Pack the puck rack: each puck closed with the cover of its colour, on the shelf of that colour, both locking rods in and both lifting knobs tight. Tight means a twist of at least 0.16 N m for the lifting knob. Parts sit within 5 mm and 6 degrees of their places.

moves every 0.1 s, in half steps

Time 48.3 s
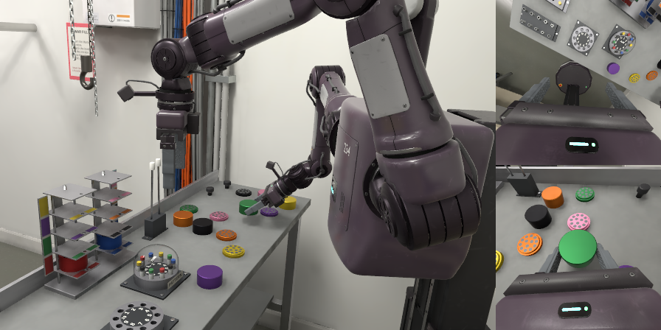C517 R507644594424564515519500598066e560529562 L470567442500600500501500600110e533482387

R408492529500516500500
R407498528500518500500
R409496527500516500500
R424494521500514500500
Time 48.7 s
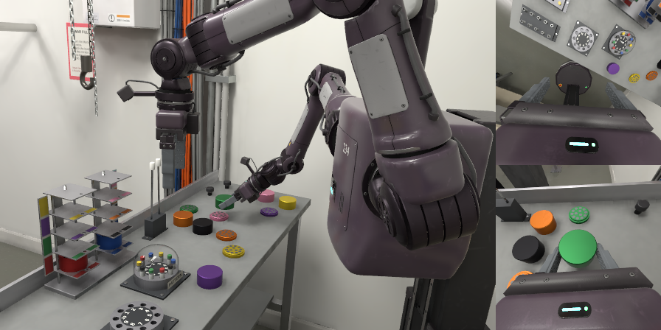C517 R488644600426564523530500595066e561531563 L470567442500600500501500600110e533482387

R442494517500512500500
R470496509
hold
R503496497502500501500
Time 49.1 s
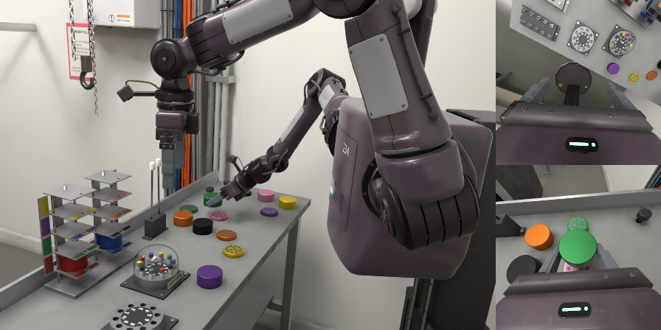C517 R477644604428564527536501593066e561534563 L470567442500600500501500600110e533482386

R503496497
hold
R501498498
hold
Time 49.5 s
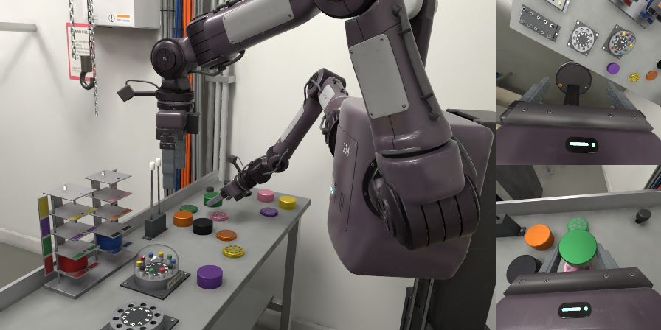C517 R477643604428564528536500593066e561534563 L470567442500600500501500600110e533482387

hold
hold
R477498507
R449500519
R430502527
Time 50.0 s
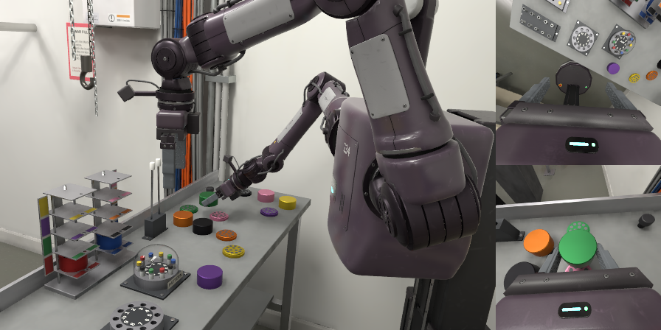C517 R471644606428564528536500593066e561538564 L470567442500600500501500600110e533482387

R421504529
R431508526501502498500
R447512520
R472522510500500500500
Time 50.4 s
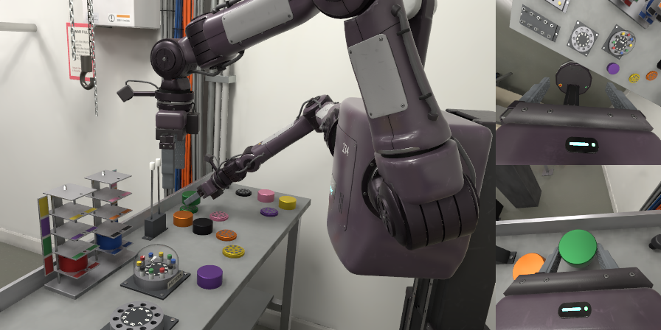C517 R457646611429564528537500593066e560555565 L470567442500600500501500600110e533482386

R494530500
R503528497500500500500
R503524499
R501522498501500498500
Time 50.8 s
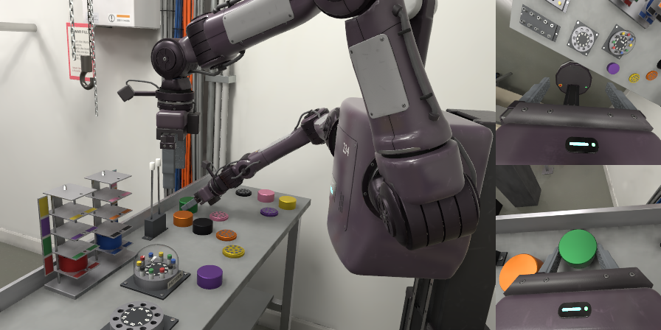C517 R454653612429565528536500593066e559563564 L470567442500600500501500600110e533481386

R506528496499500496500
R506530496
hold
hold
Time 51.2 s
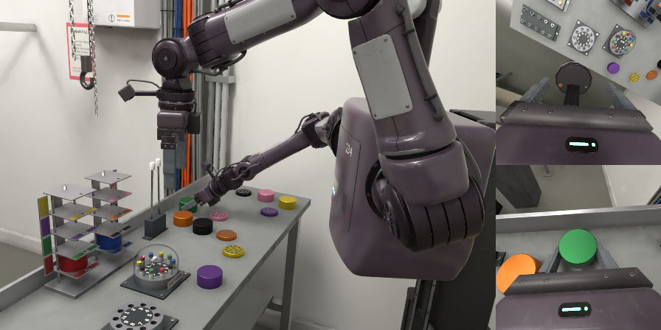C517 R454653613428563528536499593066e559565564 L470567442500600500501500600110e533482387

hold
R506494496
R505462491497500495500
R501428473500500500500
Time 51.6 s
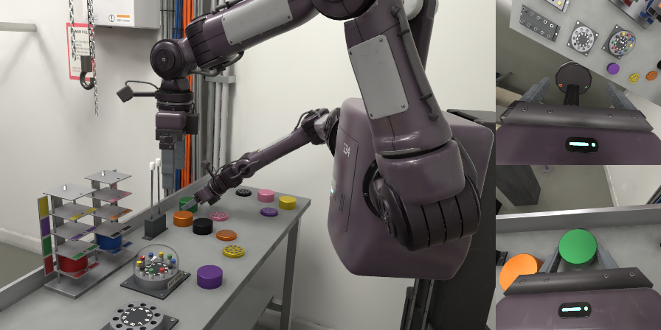C517 R454651612429565527536500593066e559561564 L469568443501600499501501600110e533482387

R502412448
R504432417501500503500
R499458401
R496474396500502500500
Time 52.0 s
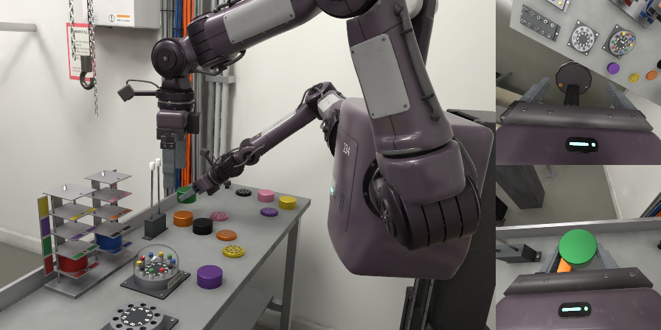C517 R454637596429564528537500593066e561542565 L470567442500600500501500600110e533481386

R496476398
R496472396
R496470396
R497470394
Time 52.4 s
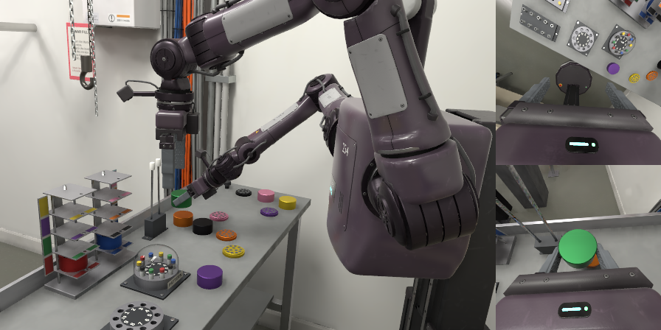C517 R453633577429565529538500593066e561537564 L470567442500600500501500600110e533482387

R497472394
R495474395
R492478396500502500500
R488480395
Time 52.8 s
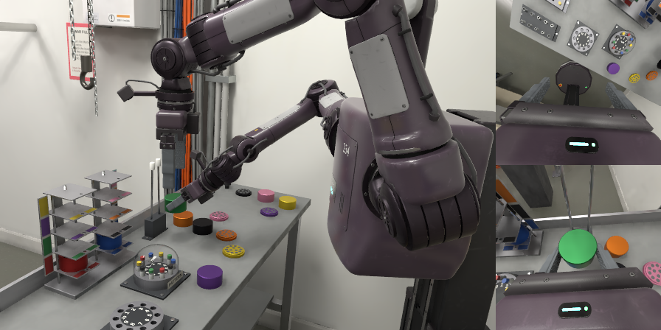C517 R452627551429564529538499592065e561544565 L470567442500600500501500600110e533482387

R484482396
R479486396
R477492398499502502500
R470496398
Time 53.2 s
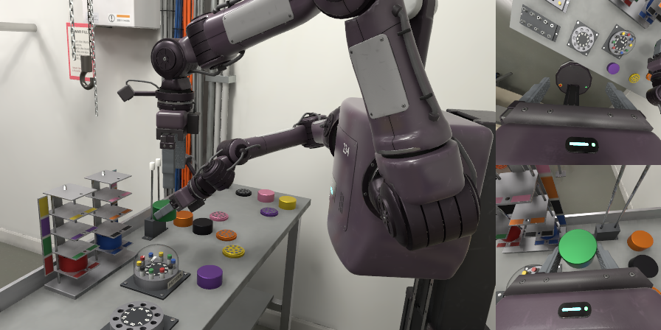C517 R448624531429564530539500592065e554570562 L470567442500600500501500600110e533482387

R467496396
R467498396
R467500396
R467500396
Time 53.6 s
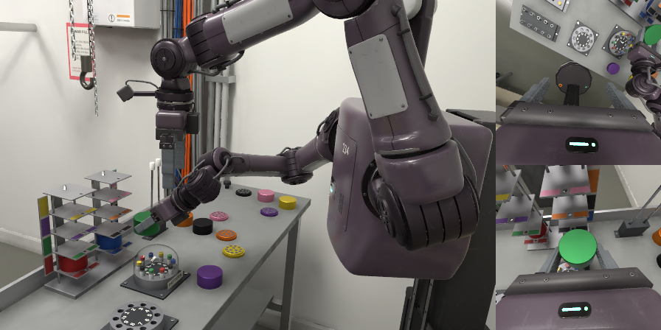C517 R439624506430564530539500592066e540593547 L470567442500600500501500600110e533482387

R467500396500500500500
R466498398
R467498401
R472500413499502502500
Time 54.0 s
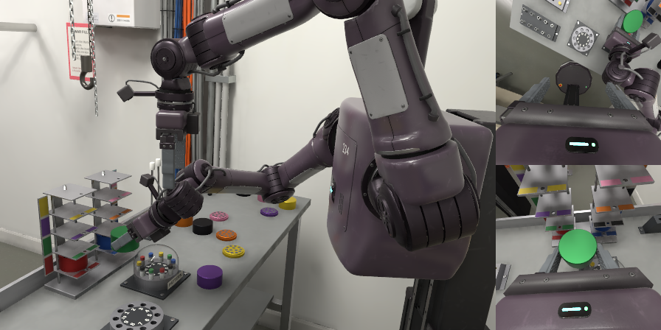C517 R431625484430564531540499592066e525600531 L470567442500600500501500600110e533482387

R478500432
R489498463
hold
hold
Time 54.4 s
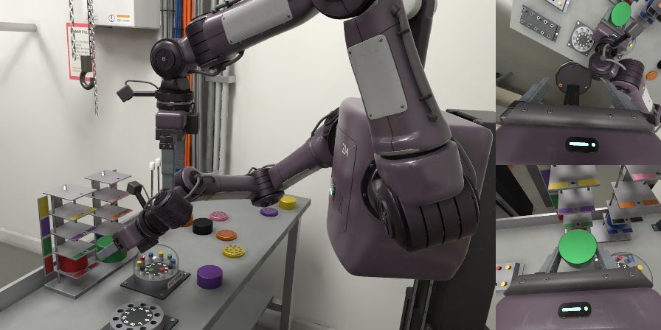C517 R428625475430564531541500591066e519599525 L470567442500600500501500600110e533482387

hold
hold
hold
hold
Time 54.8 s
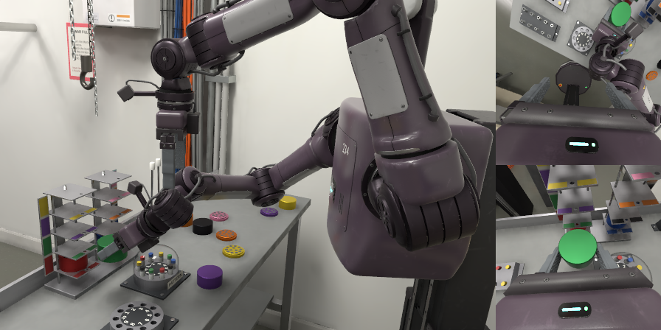C517 R428625475430564531540500591066e519599525 L470567442500600500501500600110e533482387

hold
hold
R480502508
R456508519500498500500
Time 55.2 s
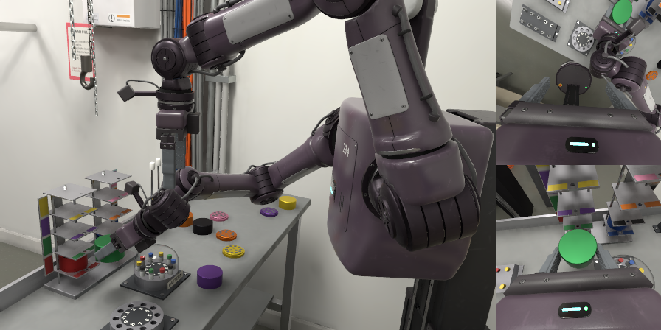C517 R426626476430564531540500592066e518598526 L470567442500600500501500600110e533482387

R448506525
R448502523
R451498522
R453496520
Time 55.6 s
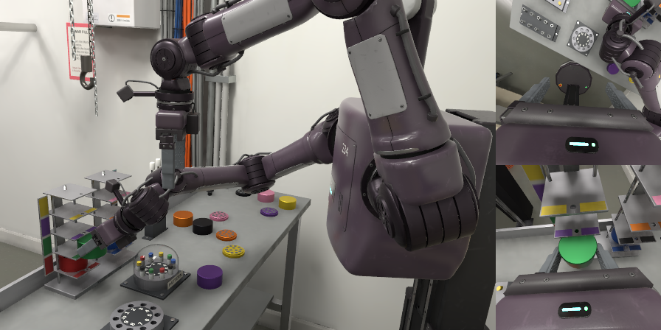C517 R413627482430564530540500592066e512591527 L470567442500600500501500600110e533482387

R463498515
R473502510500500500511
R488502504
R498500499
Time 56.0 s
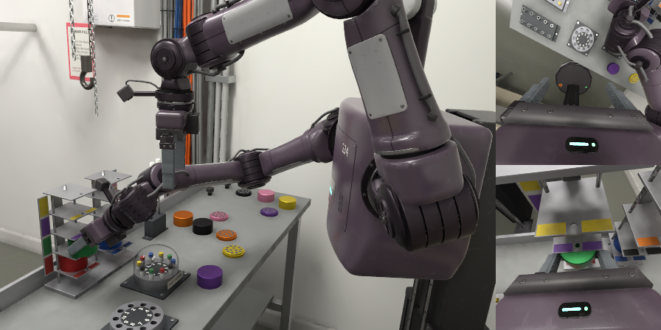C517 R407628484430565530540500592066e510588527 L470567442500600500501500600110e533481387

hold
hold
hold
hold
hold
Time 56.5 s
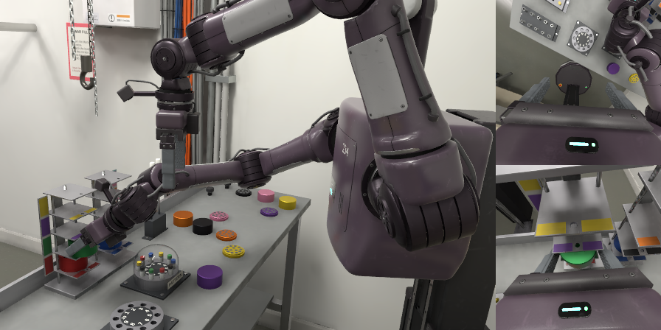C517 R407628484430564530540500592077e510588527 L470567442500600500501500600110e533482387

R522498490500500500484
R539498483
R542500480
R537500483
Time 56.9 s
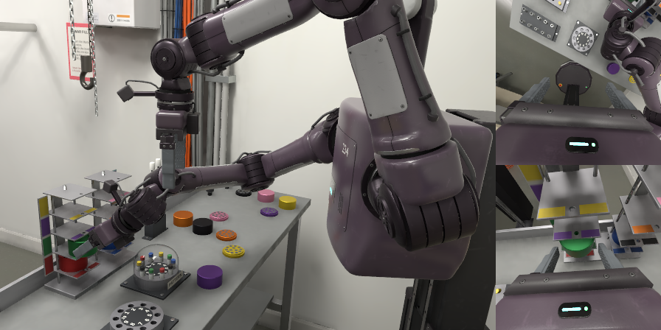C517 R414628481430565530540500592077e512590528 L470567442500600500501500600110e533482387

R523500489
hold
hold
R503498499500500500480
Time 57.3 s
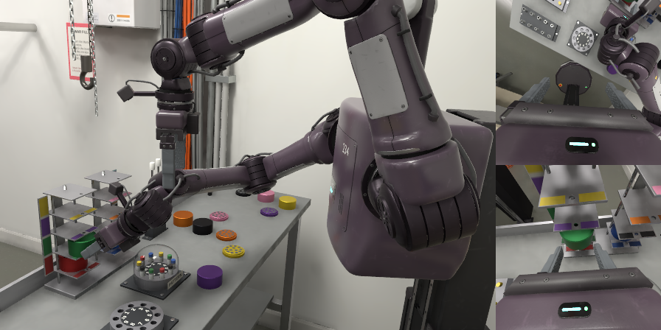C517 R416629480430565530540500592061e513592528 L470567442500600500501500600110e533482387

hold
hold
hold
R498498499
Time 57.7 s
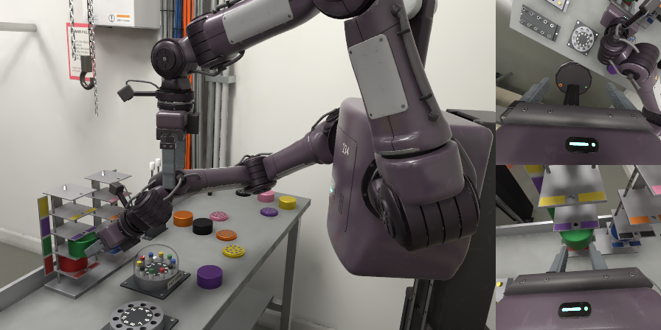C517 R416629480430565530540500592041e513592528 L470567442500600500501500600110e533482387

R484498505
R468498513
R463498515
R466496514
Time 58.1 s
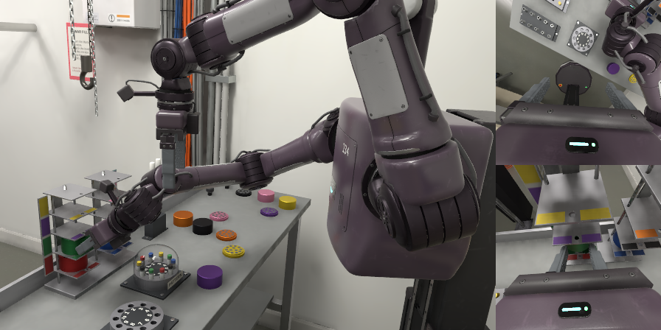C517 R409629483430565530540500592041e511589527 L470567442500600500501500600110e533482387

R480496508500500500497
hold
R503496499500500500490
hold
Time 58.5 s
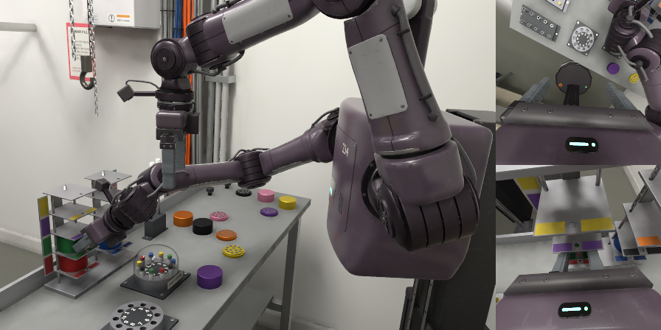C517 R407628484430565530540500592033e510588527 L470567442500600500501500600110e533482387

R503498499502500501507
hold
R501498498
hold
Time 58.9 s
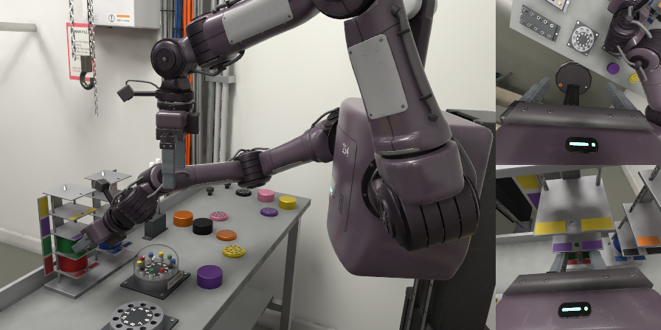C517 R407628484430565531540499592040e509588527 L470567442500600500501500600110e533482387

hold
hold
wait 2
R505498497
hold
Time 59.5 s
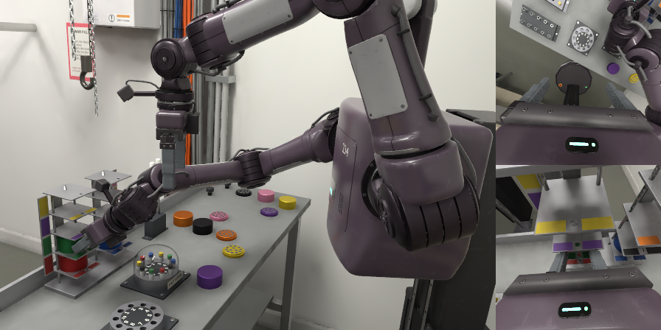C517 R408629484430564531540500592040e509588527 L470567442500600500501500600110e533482387

hold
hold
R530498485
R561498474500500500540
R585498478
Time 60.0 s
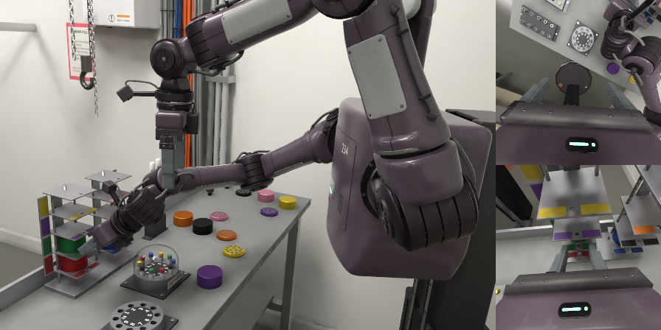C517 R412629482430565531540500592040e512590528 L470567442500600500501500600110e533482387

R593498493500504500500
R584500532500508500500
R567502571500510500500
R557506590500510500500
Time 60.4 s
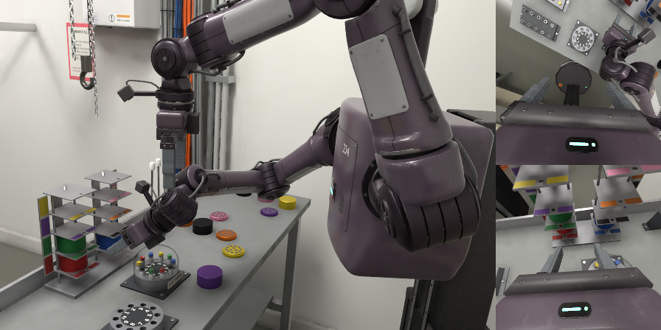C517 R432629488431564533544500590069e525597534 L470567442500600500501500600110e533482387

R553510595500510500500
R553512595502512501500e567480558
R552512593502512501500e566470555
R552512591501510498500e560456555
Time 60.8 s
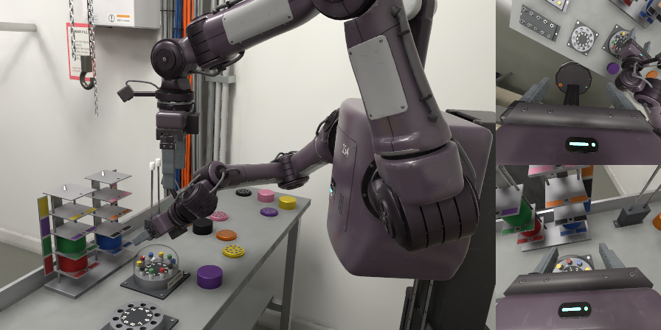C517 R443632509434564539551500586080e540592548 L470567442500600500501500600110e533482387

R552512593501510498500e554440554
R552512593500510500500
R550512592500512500500
R552512591500512500500
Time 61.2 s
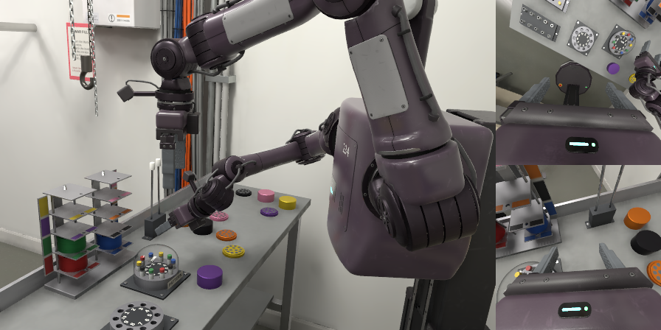C517 R454635530437565544557500582080e552576560 L470567442500600500501500600110e533482387

R552514591502510501500
R552512593502510501500
R552512593500510500500
R552512591500510500500
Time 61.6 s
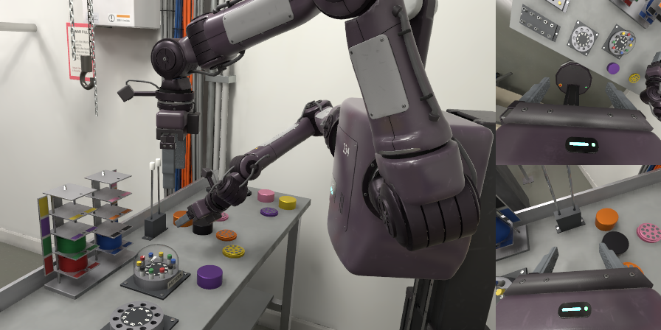C517 R465638551441564549564500577080e560554565 L470567442500600500501500600110e533482387

R551512588501510498500
R544510578501508498500
R535508560500508500500
R521504532
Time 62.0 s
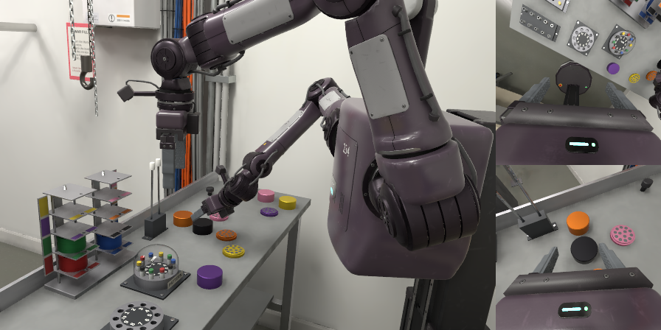C517 R474641568445565552569500573080e561540565 L470567442500600500501500600110e533482387

hold
R503498499
hold
hold
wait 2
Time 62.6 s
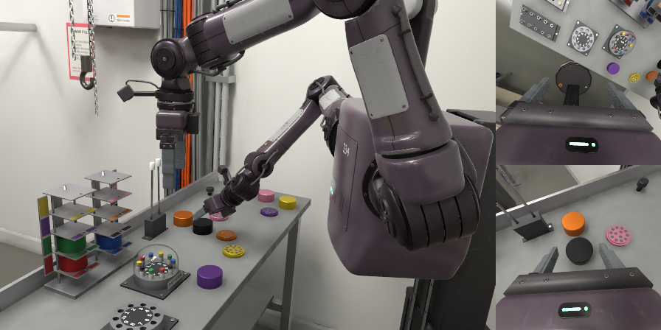C517 R474641569445565553569500572080e561539564 L470567442500600500501500600110e533482387

R497526503
R491552510502500501500
R490562511
R492556510
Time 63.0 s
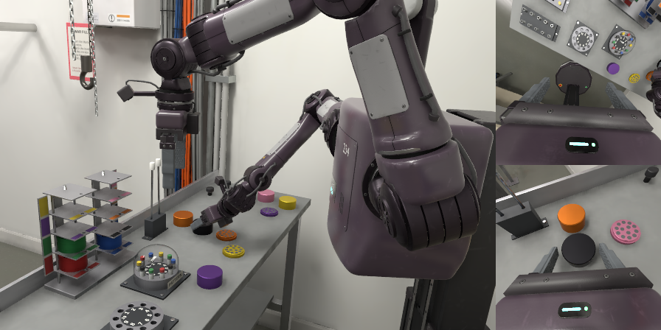C517 R472652572445564553569499572080e561549565 L470567442500600500501500600110e533482387

R499532504
R501508498
hold
R503496497500500500460
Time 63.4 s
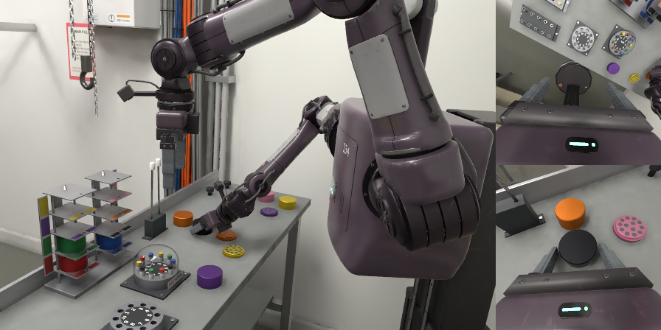C517 R472655572445564553569500572080e561554565 L470567442500600500501500600110e533482387

R503496499500500500460
R501498498499500502460
hold
R503498499500500500460
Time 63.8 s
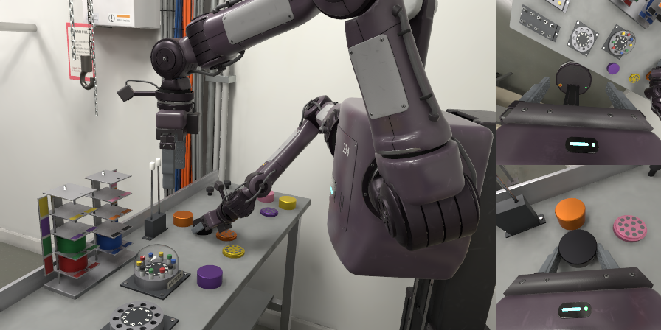C517 R472655572444564553569500572067e561554565 L470567442500600500501500600110e533482387

R503498499500500500490
R503498499500500500490
R503498499500500500490
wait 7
R500498500
hold
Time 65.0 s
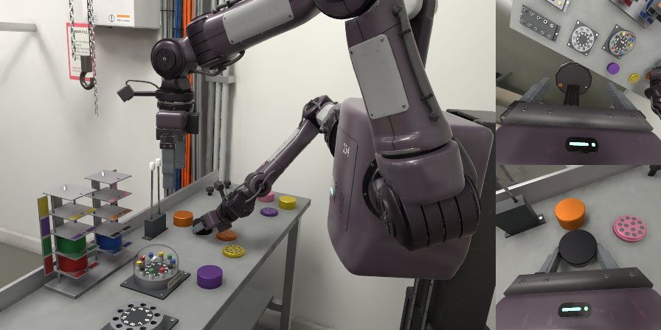C517 R472655572445564553569500572066e561554565 L470567442500600500501500600110e533482387

hold
hold
R503466499
R506438506
R517440537502506501500
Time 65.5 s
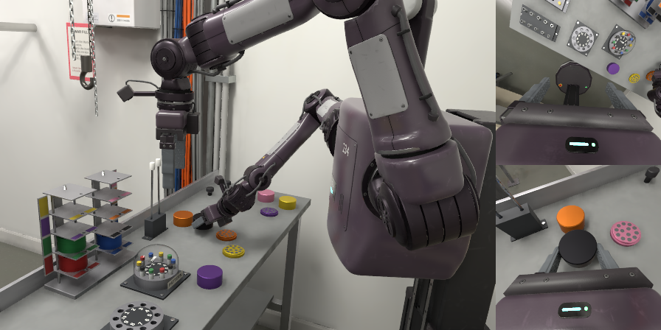C517 R472649573445564553569500572066e561547565 L470567442500600500501500600110e533482387

R533458568502514501500
R543478588500516500500
R545492595500518500500
R546498597500518500500
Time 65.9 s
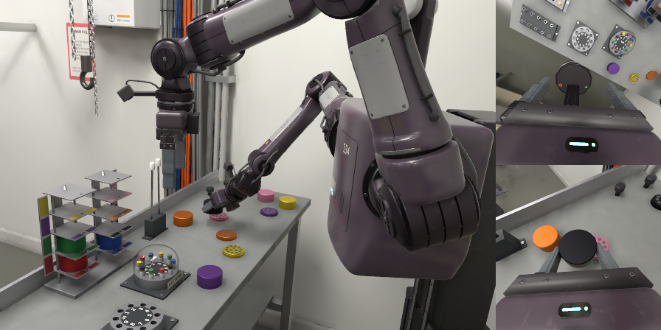C517 R480643591451564559577500564066e561536564 L470567442500600500501500600110e533482387

R547498595500518500500
R547496595500518500500
R547496595503518499500
R547496593503516499500
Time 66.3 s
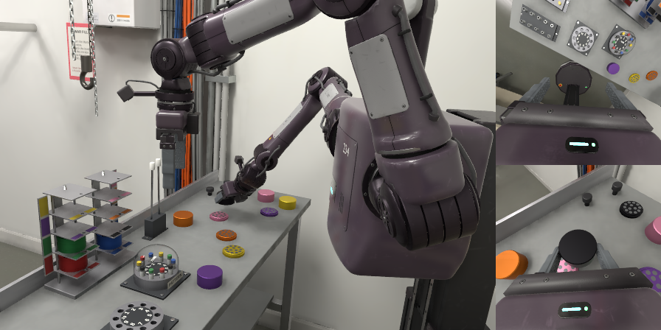C517 R488643610458564564584500554066e562533563 L470567442500600500501500600110e533482387

R547498593500516500500
R545496595500518500500
R546496591500518500500
R540496578500516500500
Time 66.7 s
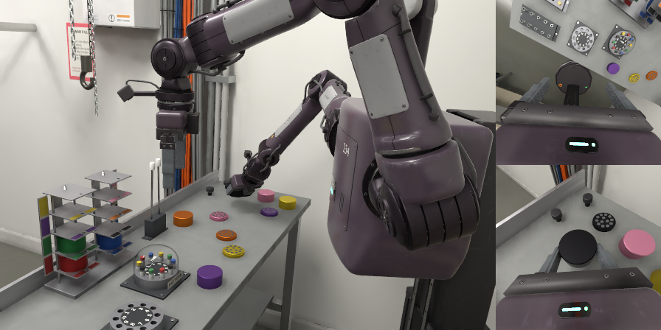C517 R498644631467564569590500543066e562535564 L470567442500600500501500600110e533482386

R531496559500512500500
R518496529502506501500
R508496507
hold
